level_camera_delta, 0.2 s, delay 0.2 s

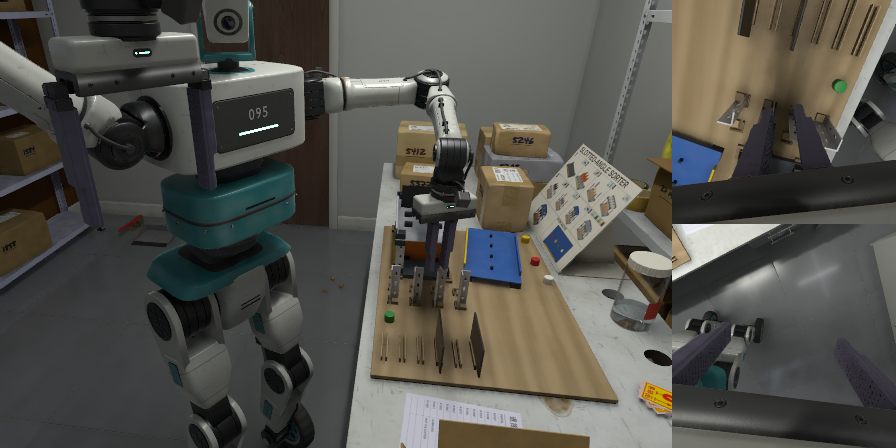R -202 196 478, 0 100 0, -64 0 -76, 128. L 232 530 894, -1 100 1, -96 0 -28, 24. Base. Camera 684, 0 44 90, 100 -1 0

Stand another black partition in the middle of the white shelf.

R500500500500500500500 L494530399499536499500
